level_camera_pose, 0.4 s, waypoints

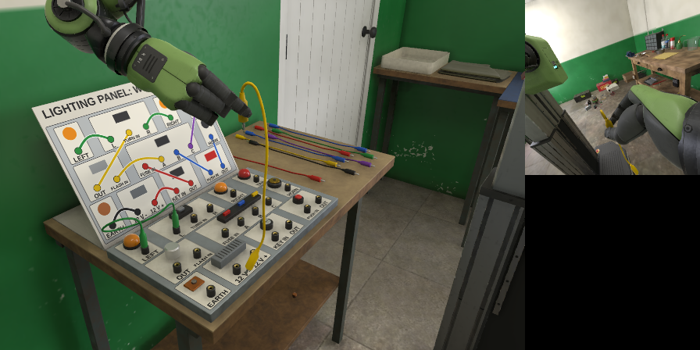R -30 170 508, 73 61 30, 41 -4 -91, 0, tips 15 37 124, 16 59 125, 7 45 63, -11 43 56. Camera 1332, 0 47 88, 100 -1 0
R493542377573561530541496409000t500500500i500500500m500500500r500500500

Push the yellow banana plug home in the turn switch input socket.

R493542392577561521530495405000t501516495i503484494
